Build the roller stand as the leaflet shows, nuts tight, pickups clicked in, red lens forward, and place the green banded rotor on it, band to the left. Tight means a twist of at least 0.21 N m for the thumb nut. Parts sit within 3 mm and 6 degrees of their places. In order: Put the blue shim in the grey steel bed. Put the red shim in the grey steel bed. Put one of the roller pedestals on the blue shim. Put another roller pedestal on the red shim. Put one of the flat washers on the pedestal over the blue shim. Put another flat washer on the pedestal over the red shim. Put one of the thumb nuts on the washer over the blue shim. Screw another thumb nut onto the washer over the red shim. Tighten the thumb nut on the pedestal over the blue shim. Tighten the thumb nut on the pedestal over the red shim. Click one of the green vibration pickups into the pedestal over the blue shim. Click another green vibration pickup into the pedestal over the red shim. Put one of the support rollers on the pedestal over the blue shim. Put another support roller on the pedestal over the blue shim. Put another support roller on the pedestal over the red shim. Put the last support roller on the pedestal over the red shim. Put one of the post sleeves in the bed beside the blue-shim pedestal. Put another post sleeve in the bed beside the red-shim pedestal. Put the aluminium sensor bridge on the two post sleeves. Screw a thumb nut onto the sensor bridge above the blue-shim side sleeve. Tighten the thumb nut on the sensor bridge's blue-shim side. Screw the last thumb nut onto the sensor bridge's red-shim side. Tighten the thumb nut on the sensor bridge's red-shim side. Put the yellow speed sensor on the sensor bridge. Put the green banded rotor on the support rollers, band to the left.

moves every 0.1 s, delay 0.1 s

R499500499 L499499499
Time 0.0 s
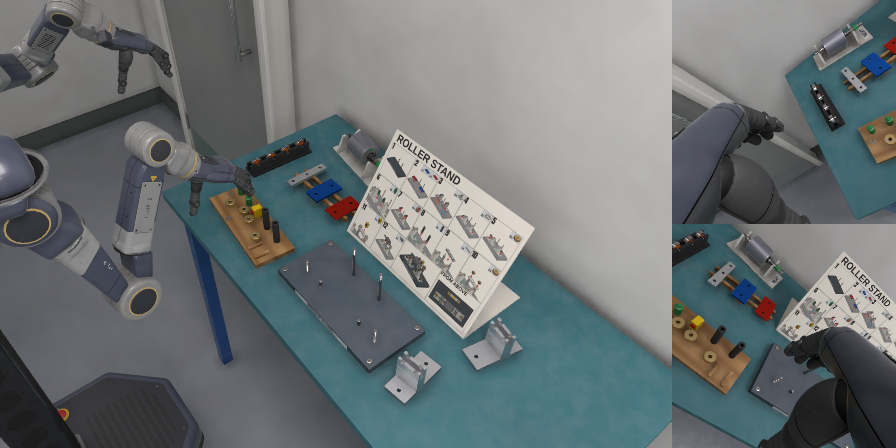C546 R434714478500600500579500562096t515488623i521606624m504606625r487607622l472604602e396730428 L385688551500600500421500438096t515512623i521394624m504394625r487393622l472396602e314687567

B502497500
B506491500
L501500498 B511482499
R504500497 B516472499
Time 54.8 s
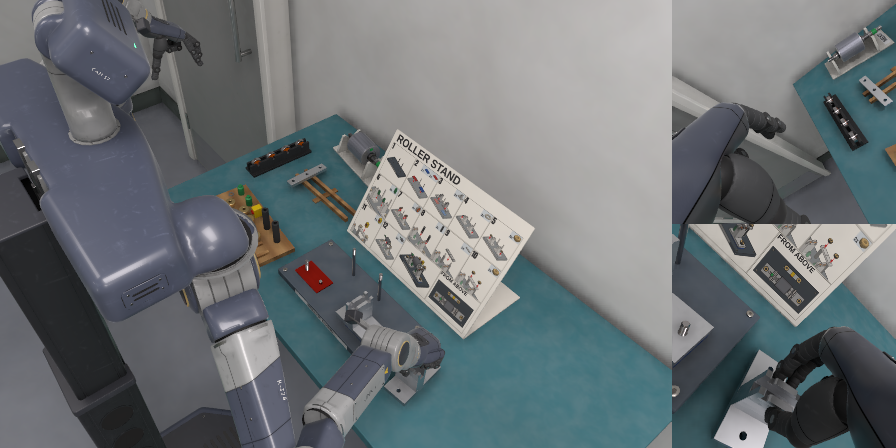C546 R534766409501600500571500571019t515529624i523563626m506563625r490540558l479541553e480696322 L400691570500600500420500439096t515511623i523396625m506394625r490460566l478461560e333682509

R499482500
R498480500r499501499l500501498
R499483499
hold
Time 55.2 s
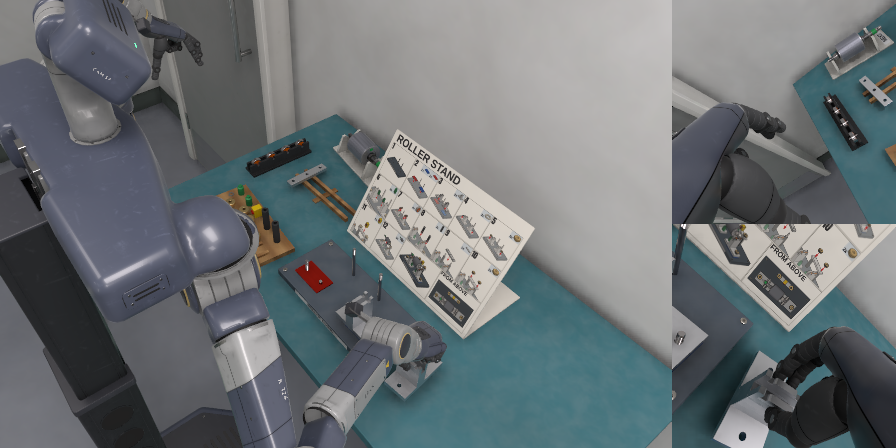C546 R534759409501600500571500571019t515529624i523563626m506563625r490541557l478542551e481693321 L400691570500600500420500439096t515511623i523396625m506394625r490460566l478461560e333682509

Rt502524491r500501499
hold
hold
R495491504500497500500
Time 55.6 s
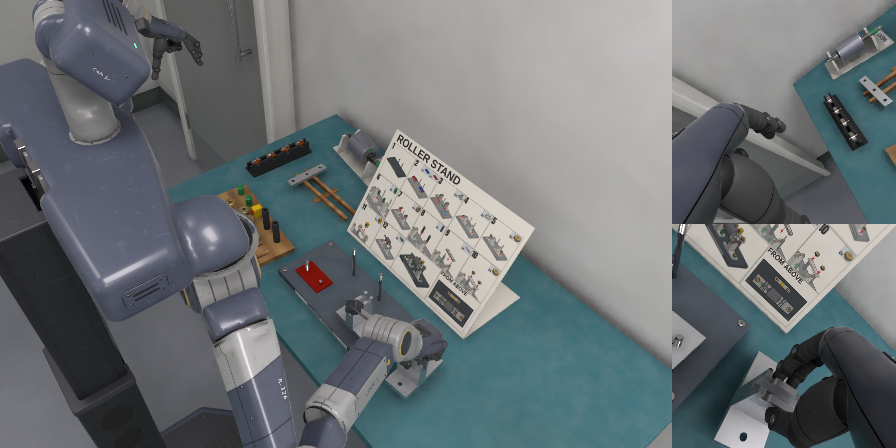C546 R534758409500600500571500571019t514529624i523563626m506563625r490542556l478542551e481693321 L400691570500600500420500439096t515511623i523396625m506394625r490460566l478461560e333682509

R491482509500493500500
R486471516501489500500
R482464522500485500500
R479463525500483500500
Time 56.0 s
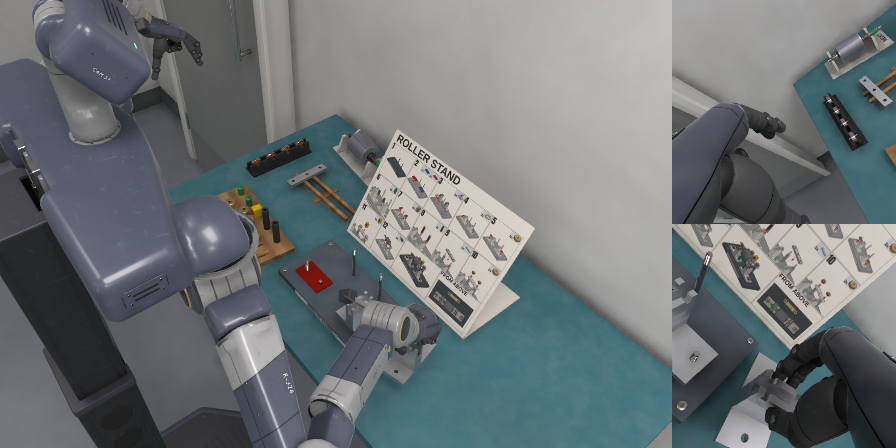C546 R528746417501600500556500583019t514529624i523563626m506564625r490542556l478542551e488686321 L400691570500600500420500439096t515511623i523396625m506394625r490460566l478461560e333682509

R479466526501482500500e527474508
R478472527501482500500e528477512
R478479527501482500500
R478486527500481500500
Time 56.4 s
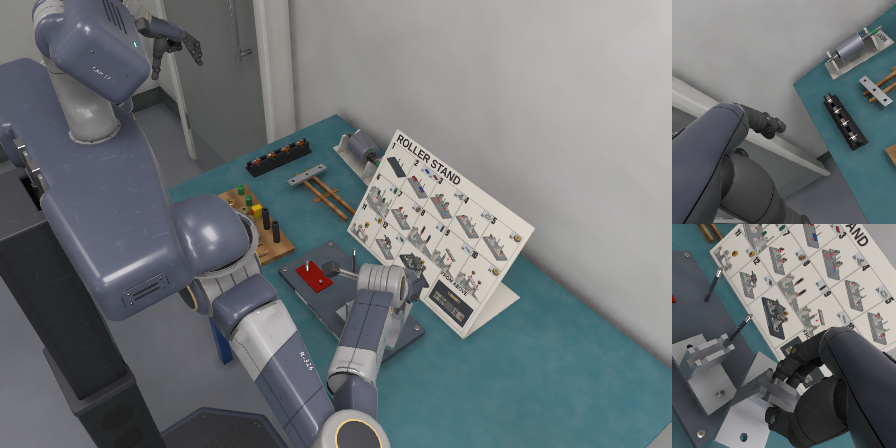C546 R518735429500600501531499595019t514529624i523563626m506564625r490542556l478542551e500676326 L400691570500600500420500439096t515511623i523396625m506394625r490460566l478461560e333682509

R478491527500481500500
R478495527501482500500
R478498526501482500500
R478498526501481500500e522499528
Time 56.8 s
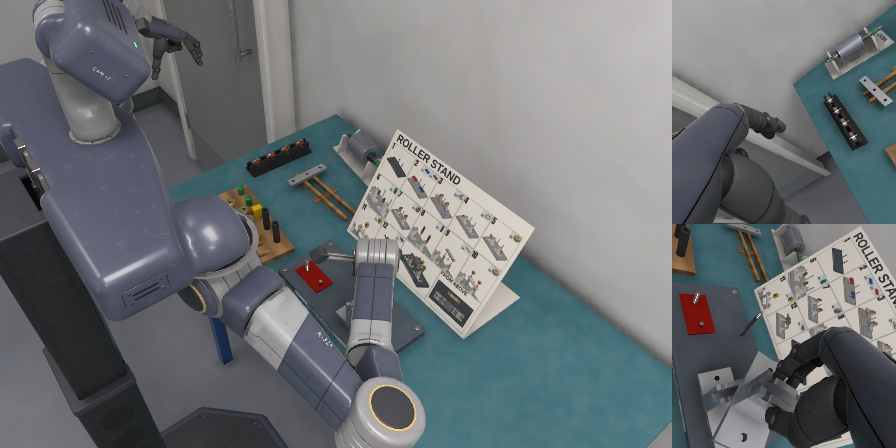C546 R509734441500600501503499600019t514529624i523563626m506564625r490542556l478542551e511675336 L400691570500600500420500439096t515511623i523396625m506394625r490460566l478461560e333682509

R478498527501481500500e522498531
R478499527501482500500e520501533
R477501527501482501500e518503535
R477503527501481500500
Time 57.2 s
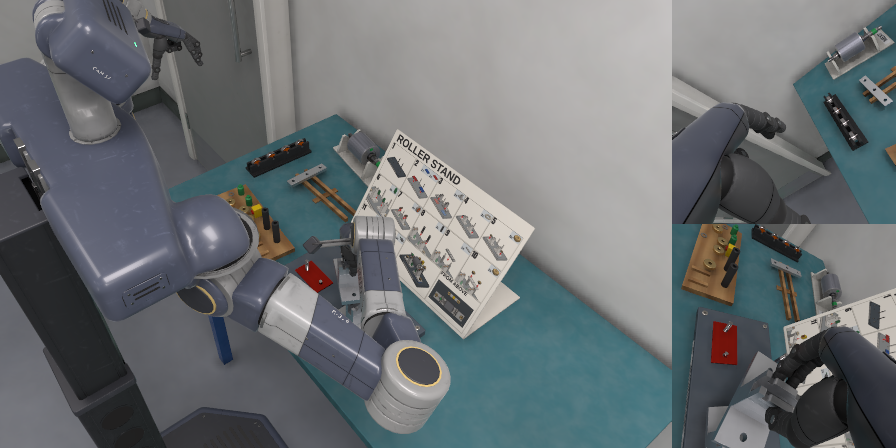C546 R500735454499600501475498597019t514529624i523563626m506564625r490542556l478542551e520675350 L400691570500600500420500439096t515511623i523396625m506394625r490460566l478461560e333682509

R478504527501481500500
R478507526500482500500
R478510526500482500500
R479514525501482500500e504512540
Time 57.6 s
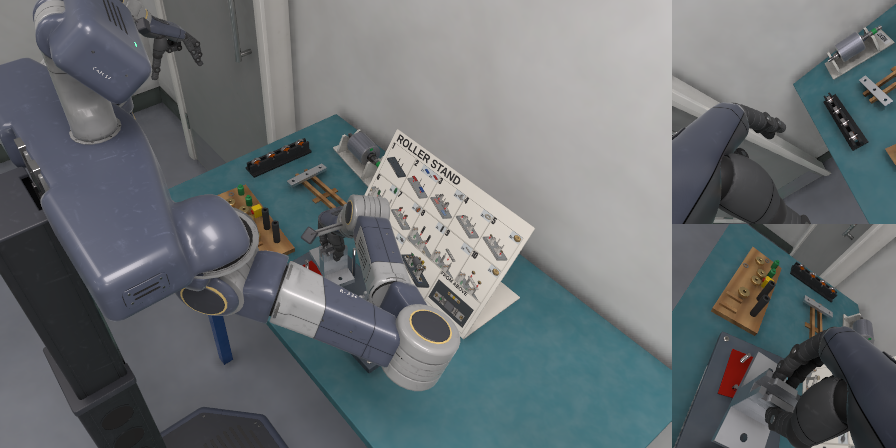C546 R492738465499600501452499588019t514529624i523563626m506564625r490542556l478542551e525679367 L400691570500600500420500439096t515511623i523396625m506394625r490460566l478461560e333682509

R481517522501484500500e501512536
R488519513501490500500e498513523
R495518504e497511509
R499510499501499500500
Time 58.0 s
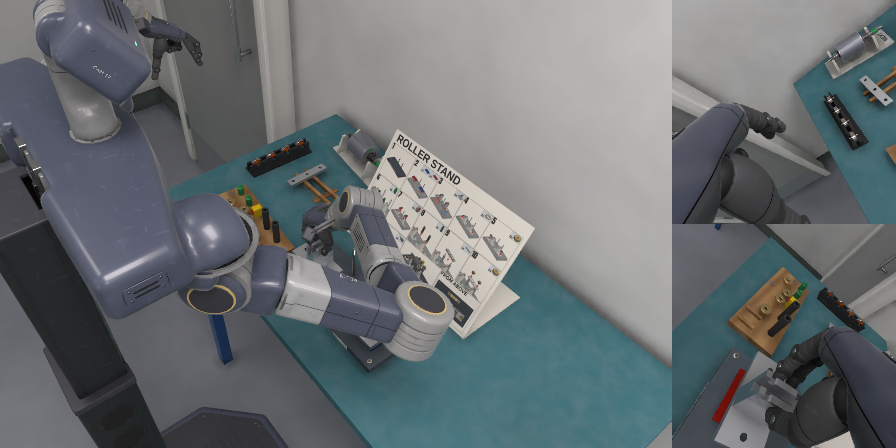C546 R486748472499600501439498579019t514529624i523563626m506564625r490542556l478542551e524685378 L400692570500600500420500439096t515511623i523396625m506394625r490460566l478461560e333682509

hold
R500498498
hold
R500499499500501500500
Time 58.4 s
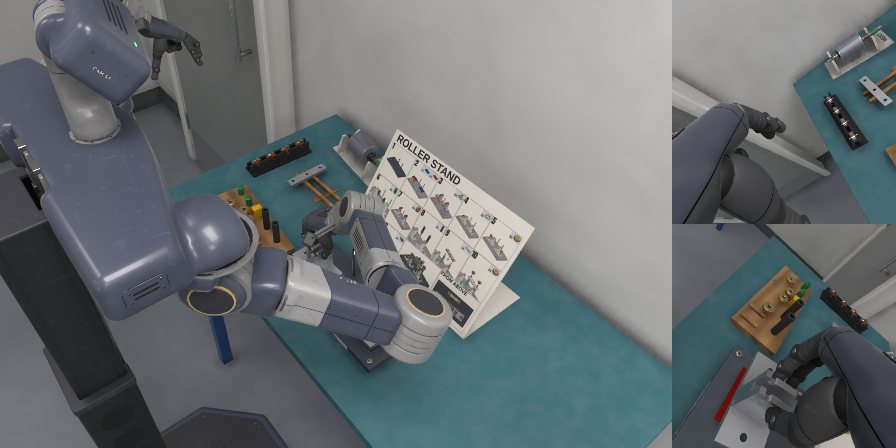C546 R486748472499600502438498579019t514529624i523563626m506564625r490542556l478542551e524685378 L400691570500600500420500439096t515511623i523396625m506394625r490460566l478461560e333682509

R500501498500502501500
R500505497501502501500
R500508497
R500509498
